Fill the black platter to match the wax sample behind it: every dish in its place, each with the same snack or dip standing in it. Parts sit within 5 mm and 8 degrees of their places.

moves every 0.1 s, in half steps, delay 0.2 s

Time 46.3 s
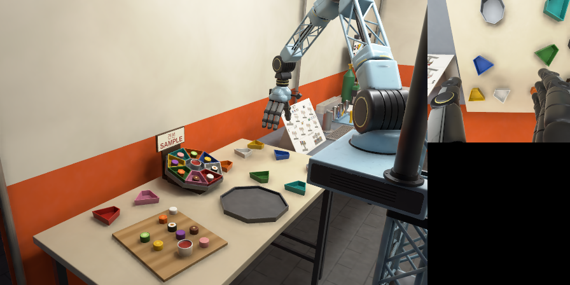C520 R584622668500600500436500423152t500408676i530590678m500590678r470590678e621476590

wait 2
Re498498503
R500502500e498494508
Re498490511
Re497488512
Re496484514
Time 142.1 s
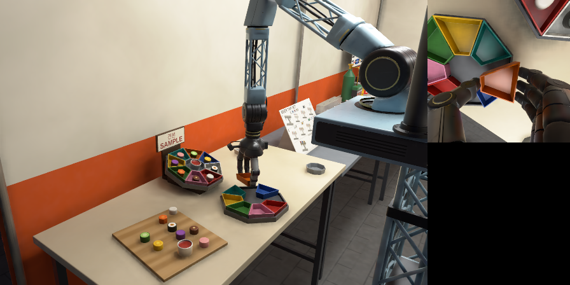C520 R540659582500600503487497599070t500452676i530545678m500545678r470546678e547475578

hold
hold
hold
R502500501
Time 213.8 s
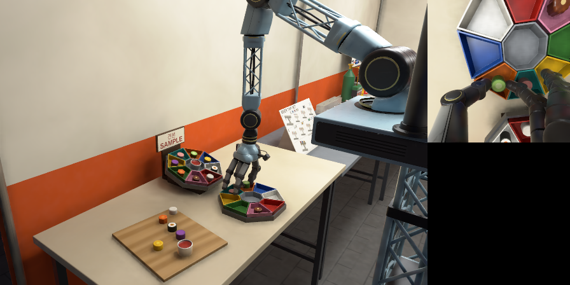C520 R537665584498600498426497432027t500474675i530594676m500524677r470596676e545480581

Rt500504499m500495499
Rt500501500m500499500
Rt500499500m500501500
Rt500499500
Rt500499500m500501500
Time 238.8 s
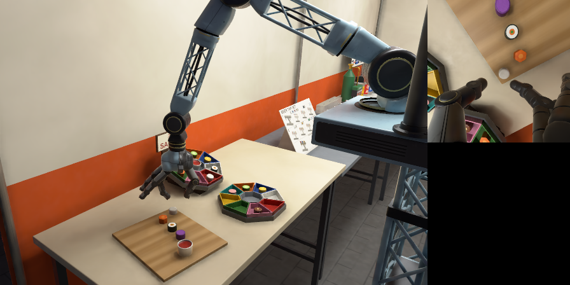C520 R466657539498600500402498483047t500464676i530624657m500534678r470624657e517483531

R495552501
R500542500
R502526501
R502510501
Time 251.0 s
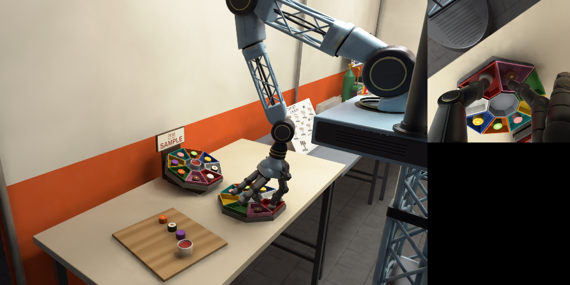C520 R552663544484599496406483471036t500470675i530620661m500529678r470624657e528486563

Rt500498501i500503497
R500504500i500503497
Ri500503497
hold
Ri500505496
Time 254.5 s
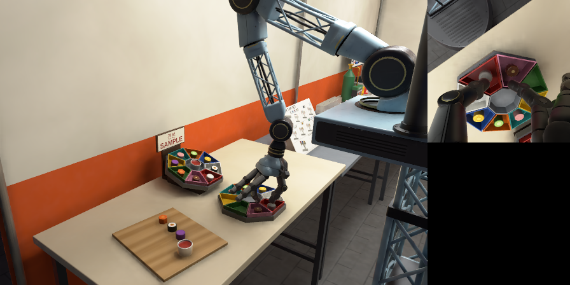C520 R552663547485599495406484471037t500469676i530625657m500529678r470624657e531485566

Rt500491503
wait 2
R498502503
R496494502t500488502m500502500
R490480501t500486501m500505500
R481470496t500492499
R461472488500500500500t500502498
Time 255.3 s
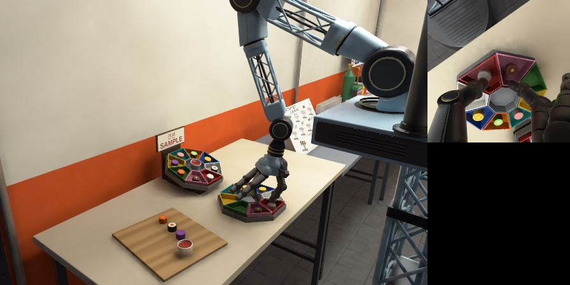C520 R551662548484599495406483471045t500461678i530625657m500530678r470624657e532482566

R440482483499498497500t500506498m500502500
R430490481500498496500t500507499
R427492482
R426494484501500498500
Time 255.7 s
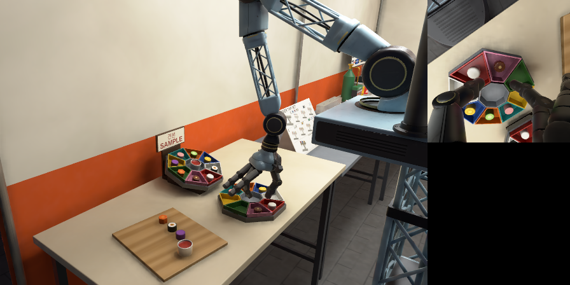C520 R541657545485599495406484470051t500460676i530625657m500534678r470624657e532474558

R425498481502500497500
R425500481
R425498481501500498500
R425496481501500498500
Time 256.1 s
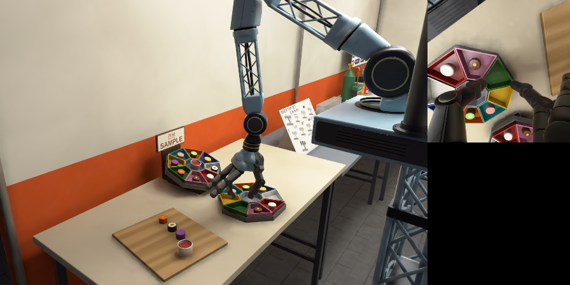C520 R525656541487599496406487470048t500463676i530625657m500535678r470624657e528472548

R425496478502498497500
R425496478
R424496480499500497500
R425498481499500497500
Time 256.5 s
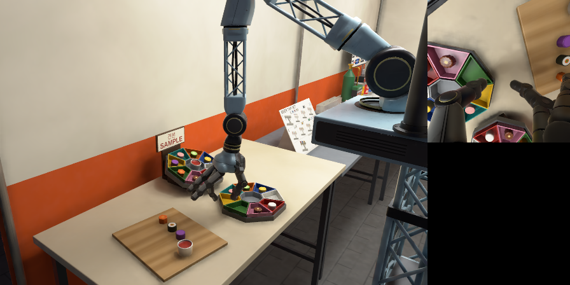C520 R508655536490599497405489469048t500463676i530625657m500535678r470624657e525471539

R425498481501500498500
R424500480502500497500
R422500482
R425498481501498498500
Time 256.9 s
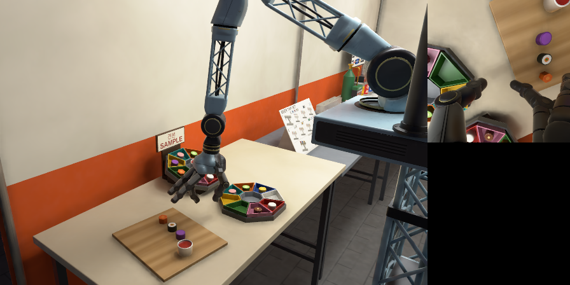C520 R492655532492600497405492469048t500463676i530625657m500535678r470624657e522474533

R426496479501498498500
R426498476501500498500
R426500479501500498500
R427502482501500498500
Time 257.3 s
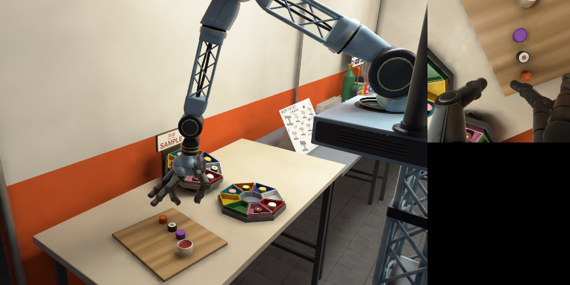C520 R475655527495600498405494469048t500463676i530625657m500535678r470624657e518478527

R431506487501500498500
R452524490
R473542495
R489554498
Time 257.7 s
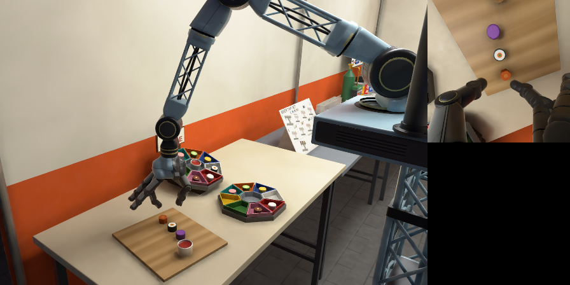C520 R461655524497600499405497469048t500463676i530625657m500535678r470624657e515483524

R497556498
R501542498
R503526499
hold
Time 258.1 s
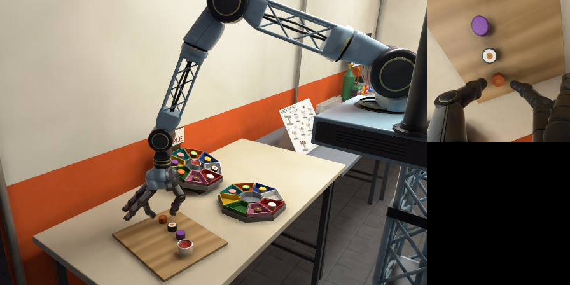C520 R457667523497600499405497469048t500463676i530625657m500535678r470624657e510495523

hold
R500500500
hold
hold
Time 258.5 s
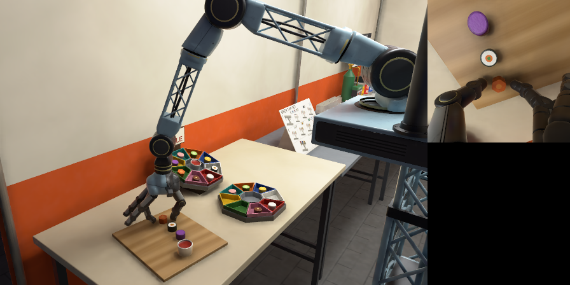C520 R458669523497600499405496469048t500463676i530625657m500535678r470624657e510496523

R497500501
R495500501501500498500
R496500502
hold
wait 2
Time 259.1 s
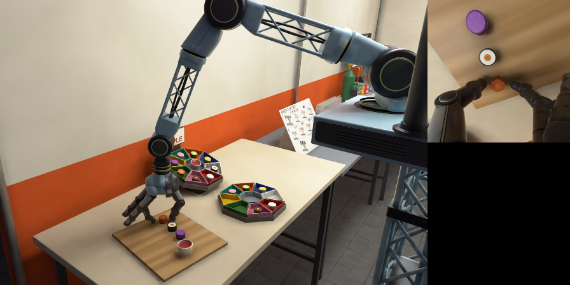C520 R457670523498600499405497469048t500463676i530625657m500535678r470624657e509496523

hold
Rt500504500m500497500
R499498502t500507500m500493500
Rt500510500m500490500
Rt500507500m500493500
Rt500504499i500498502m500495499r500499501
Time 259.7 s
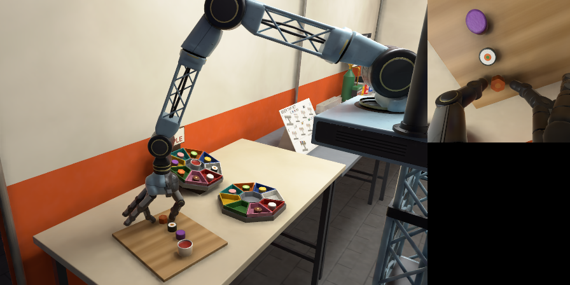C520 R457669523497600499405497469043t500466676i530625657m500532678r470624657e509496523

Rt500501500i500501500m500499500r500500499
hold
Rt500503499i500499500m500496499r500500499
Rt500506499i500496503m500491498r500499500
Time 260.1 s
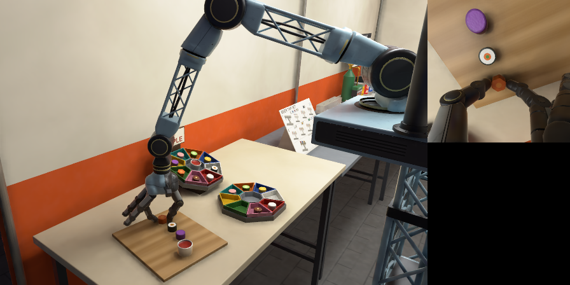C520 R457669523497600499405497469030t500472676i530625657m500526678r470623659e509496523

Rt500508498i500492506m500488497r500496503
Ri500492506r500494504
Rt500508498i500494504m500489497r500495504
Ri500497502r500497502
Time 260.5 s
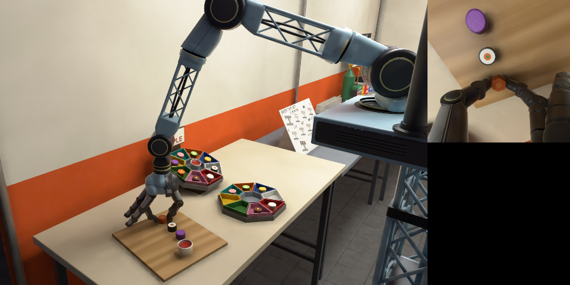C520 R457669523497600499405497469027t500473676i530617664m500524678r470616664e509496523

hold
Ri500502499r500499500
Rr500497502
Rr500495503
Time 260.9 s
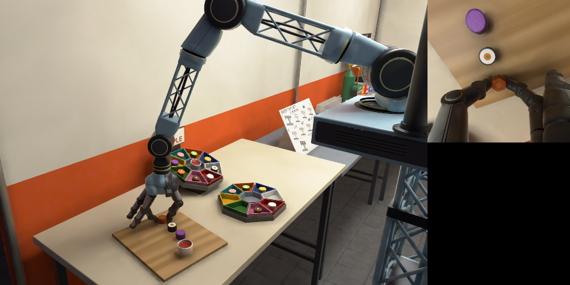C520 R457669523497600499405497469027t500474676i530606672m500524678r470609670e509496523

R502496501r500494503
R502488501r500497502
R502474501r500497502
R504458500500498500500r500496502
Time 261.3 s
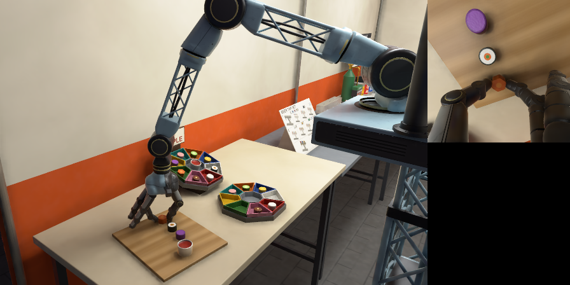C520 R457669524497600499405497469027t500474676i530608671m500524678r470603673e510495523

R519456504500494500500r500499500
R538464511500490500500
R557478518500486500500r500498500
R568488522498484499500
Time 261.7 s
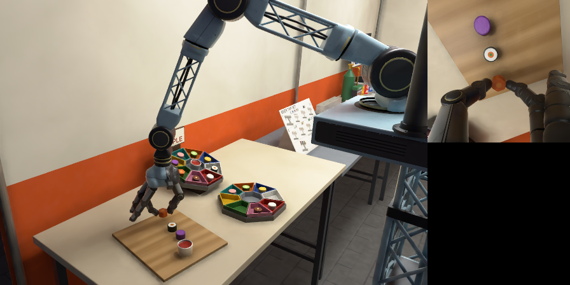C520 R460661524497600499406497466027t500474676i530608670m500524678r470601674e513486524

R574494524498482499500r500495502
R581494525500482500500r500496502
R580492522500480500500
R577492523501480498500
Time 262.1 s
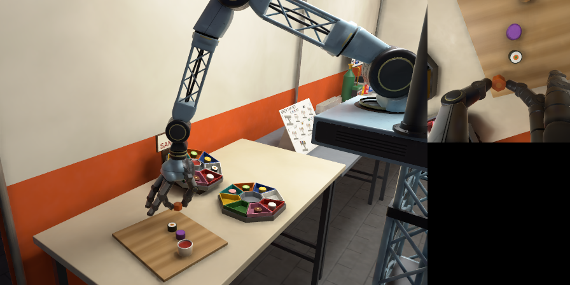C520 R473658528497600498411496456027t500474676i530608670m500524678r470598675e517481529

R574492524499482497500
R578494521499482497500
R583494522500480500500
R582492523500480500500
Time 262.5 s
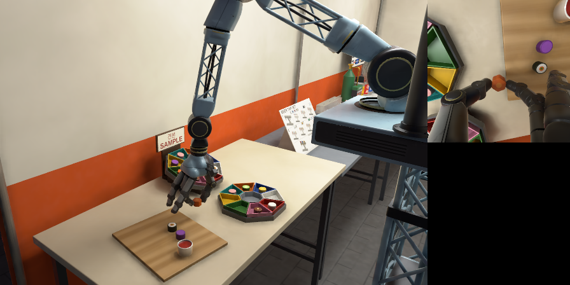C520 R492656534497600498419497441027t500474676i530608670m500524678r470595676e522474536

R582496523501482498500
R582500523501482498500
R579500520499482497500
R576498520499482497500
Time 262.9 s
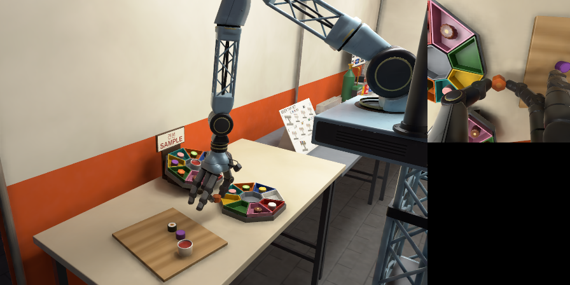C520 R508655538497600498428497431027t500474676i530608670m500524678r470595676e525472539

R565504520500484500500
R546516513500488500500
R528522508501492498500
R515520507
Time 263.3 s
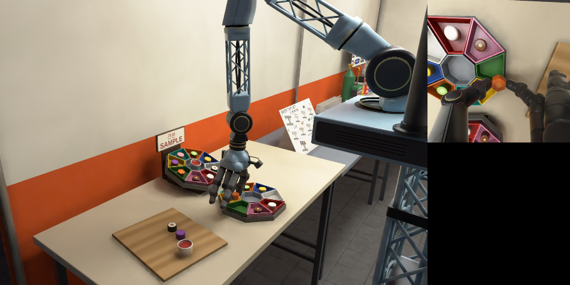C520 R524656543498600497438496422027t500474676i530608670m500524678r470595676e527471542

R507512504
R502504501
hold
hold
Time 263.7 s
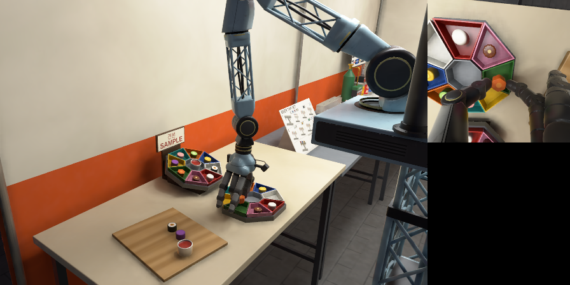C520 R528660544498600498440497420027t500474676i530608670m500524678r470595676e524475542

R500502500
R500504500
R498510499
R497514498
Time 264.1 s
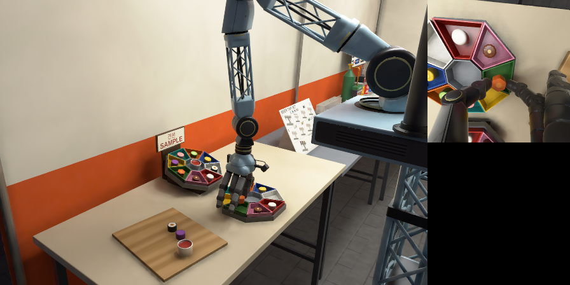C520 R528660544498600498440497420027t500474676i530608670m500524678r470595676e524475542

R498516499
R500516500
R500512500
R500506500
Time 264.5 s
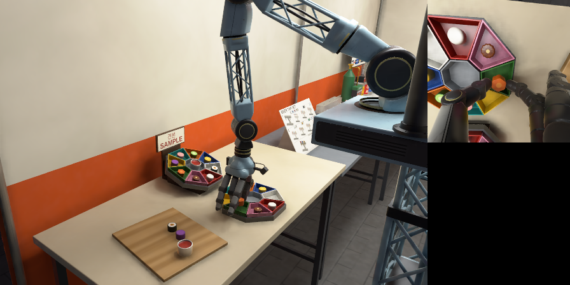C520 R527663544499600498440497420027t500474676i530608670m500524678r470595676e522479541

hold
R502500501
hold
hold
hold
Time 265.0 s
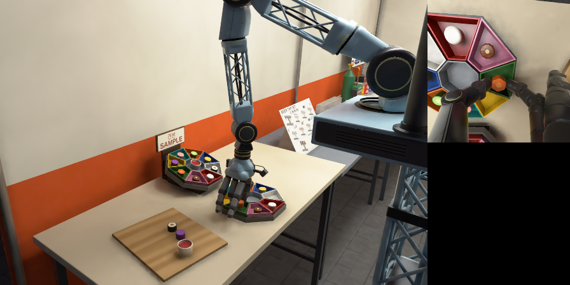C520 R527664544498600498440497420027t500474676i530608670m500524678r470595676e521480541

Rt500504499m500494498
Rt500499500m500499500
R500500500m500501500
Rt500499500
Rt500499500m500501500
Rt500499500m500501500
Rt500496500m500503500
Rt500497500
Ri500506496r500511494
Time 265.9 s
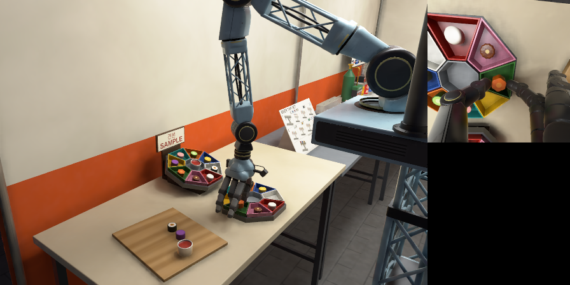C520 R527664544498600498440497420031t500472676i530608670m500526678r470595676e521480541

Ri500511491r500517491
Ri500510492r500520488
Ri500506495r500516489
Ri500506495r500513490
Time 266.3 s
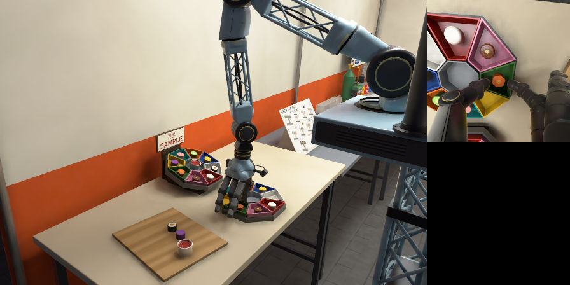C520 R527664544498600498440497420036t500469676i530612667m500529678r470607670e521480541

Ri500513489r500509492
Rr500506495
R500496500
R502486501i500505496
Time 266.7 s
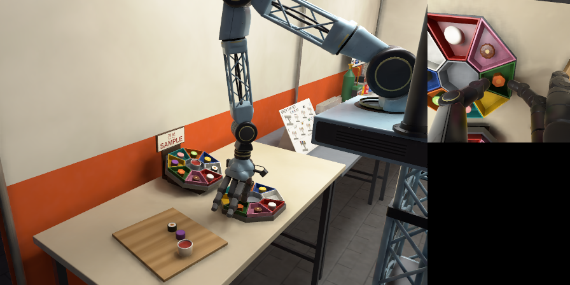C520 R527664544498600498440497420036t500469676i530617664m500529678r470622659e521480541

R498476499t500497500i500504496m500503500
R490466494t500494500i500502498m500506500
R474466485
R454478475
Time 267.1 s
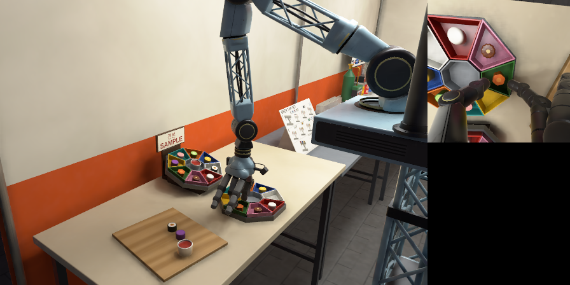C520 R527661544498600498440497420039t500468676i530624658m500530678r470624657e524475541

R441490469
R436496466
R434498465
R436500464
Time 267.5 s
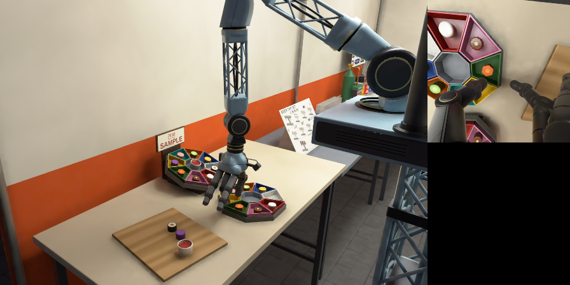C520 R517657538499600498440497420048t500463676i530625657m500535678r470624657e524472537

R437500465
R436496464
R436494464
R433494460499500502500
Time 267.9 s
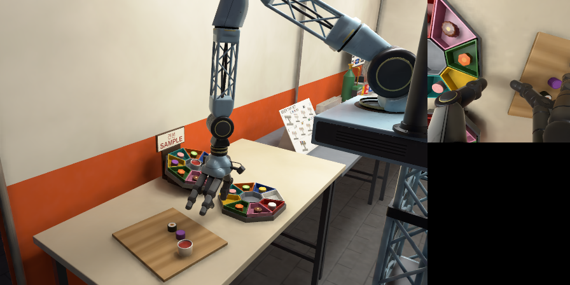C520 R502656530499600498440498420048t500463676i530625657m500535678r470624657e522473533

R432496462
R433496464
R433494464
R429494462
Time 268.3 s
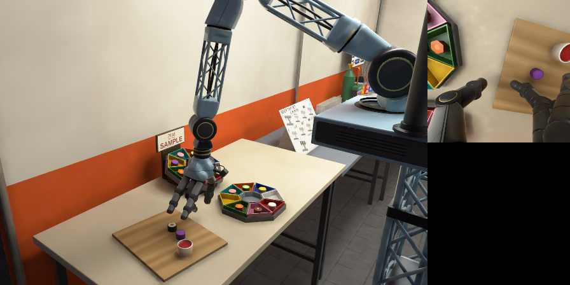C520 R488655522499600498440497420048t500463676i530625657m500535678r470624657e520475529

R431498463
R438502467
R453514474
R470536484
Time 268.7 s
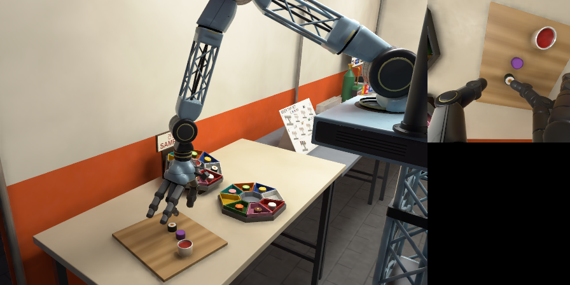C520 R474655515499600498440497420048t500463676i530625657m500535678r470624657e518478526

R484552492
R495558497
R500548500
R502532501
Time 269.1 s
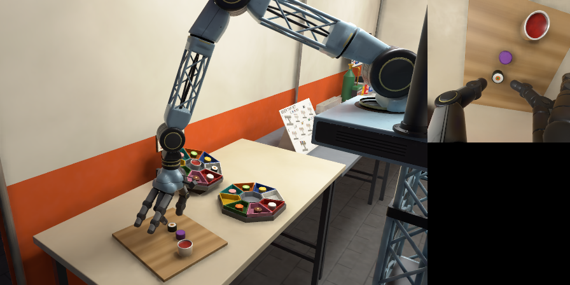C520 R466663511499600498440497420048t500463676i530625657m500535678r470624657e512489523

R501516503
R501506503
hold
hold
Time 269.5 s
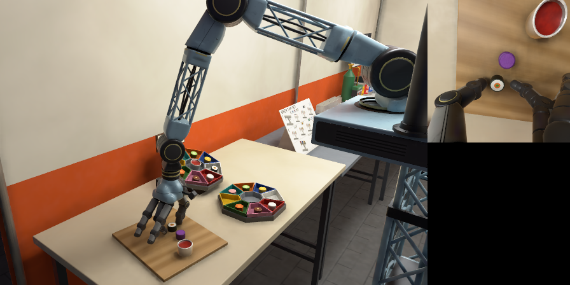C520 R466669511498600497440497420048t500463676i530625657m500535678r470624657e510493523

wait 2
Rt500504500m500496500
Rt500507500m500492500
Rt500511500m500489500
Rt500501500m500498500
Rt500505499i500497502m500494498r500498502
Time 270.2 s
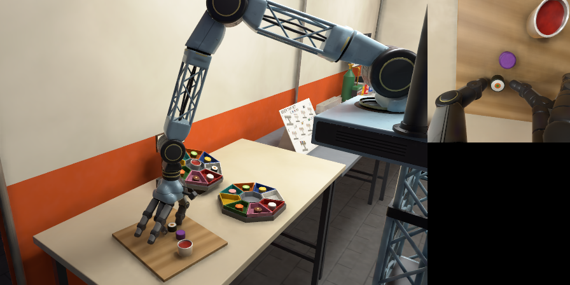C520 R466669511498600497440497420039t500467676i530625657m500530678r470624657e510493523

Rt500502500i500500499m500498500r500501500
Rt500505500i500501499m500495500
Rt500501500m500501500
Rt500502499i500500501m500497499r500499501
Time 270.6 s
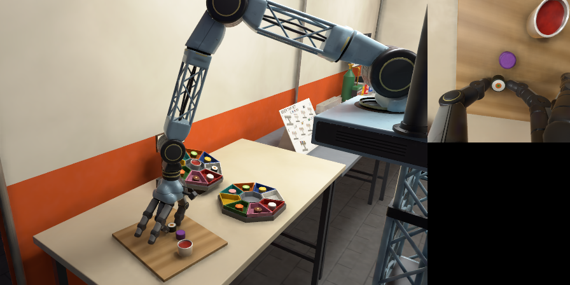C520 R466669511498600497440497420030t500471676i530622658m500525677r470624658e510493523

Rt500505498i500495504m500492497r500497503
Rt500507498i500493506m500488496r500493506
Ri500493506r500491508
Rt500507498i500492506m500489497r500491507
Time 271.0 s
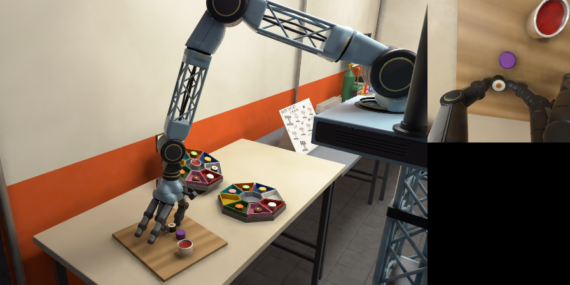C520 R466669511498600497440497420027t500473675i530622659m500524678r470622659e510493523

R500494500i500492506r500491506
R500486500i500492506r500494504
R502472501i500492505
R503460502i500492505
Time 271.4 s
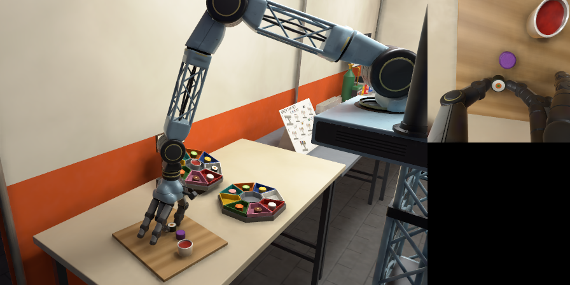C520 R466669511498600498440497420027t500473675i530613666m500523677r470608670e511492523

R514456508i500492505r500503498
R528462515500498500500i500492505
R544474524
R559488533500496500500
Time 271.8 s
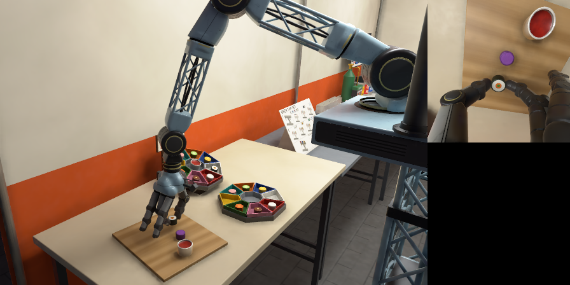C520 R469660512498600498440497420027t500473675i530604672m500523677r470604673e515484524

R567496540
R566494542499498497500
R566496537499496497500
R567498536
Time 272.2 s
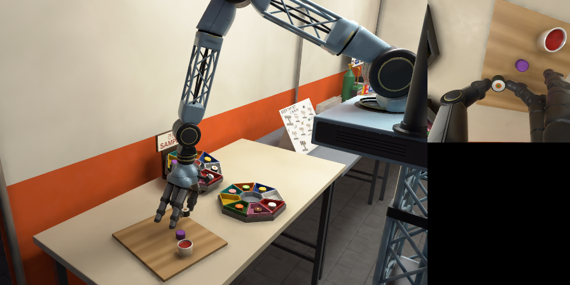C520 R482658520498600498442497418026t500473675i530599675m500523677r470604673e519478529

R568500534500498500500
R570498535501498498500
R569496537501496498500
R568496538
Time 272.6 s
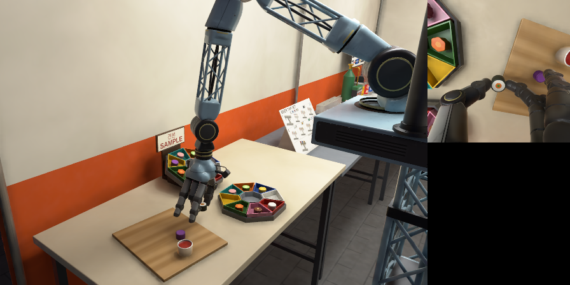C520 R494657526498600497444497417026t500473675i530599675m500523677r470604673e521475533

R568496538500496500500
R568496538
R566498537500498500500
R566498537501496498500
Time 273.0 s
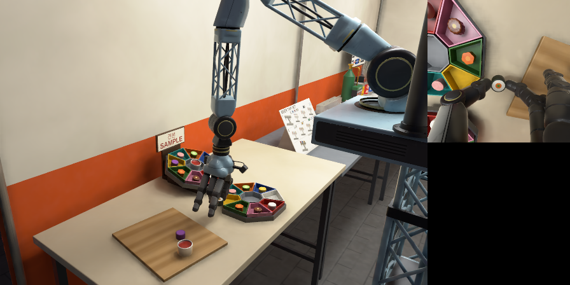C520 R511656536498600497447497416026t500473675i530599675m500523677r470604673e524472538

R566500537
R567500536500498500500
R568500534500498500500e512502531
R569496537501496498500
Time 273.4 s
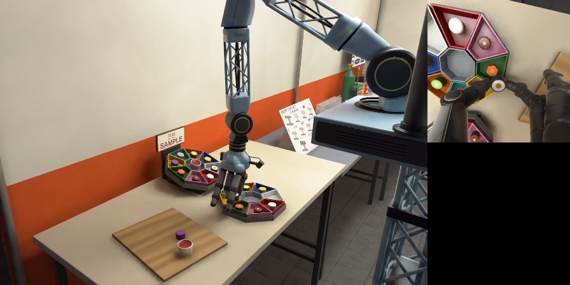C520 R526656544498600497448497414026t500473675i530599675m500523677r470604673e526472542

R570494539
R568496538500498500500
R566500537500496500500
R567500540
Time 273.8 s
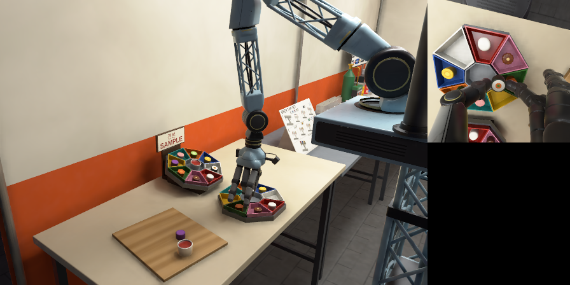C520 R541656552499600498450497413026t500473675i530599675m500523677r470604673e530472550

R567498540501498498500
R565498539500496500500
R556506531
R540518522
